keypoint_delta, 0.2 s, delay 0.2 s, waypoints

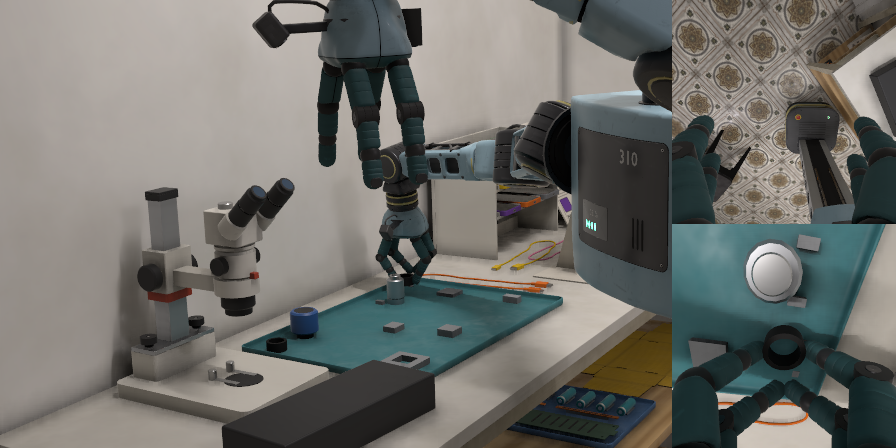R 114 525 2022, 6 99 13, -89 0 46, 27, tips 19 -21 130, 19 22 131, -19 7 126, -19 -7 126. L 21 137 914, 0 100 0, -28 0 96, 112, tips 19 66 131, 19 -66 131, -19 -66 131, -19 66 131. Base. Camera 567, -1 20 98, 100 5 0

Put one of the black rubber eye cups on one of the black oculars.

R498493499489500508516500493t500509498i500485495m500500500r500500500 L500500500500500500500500500 B500500500
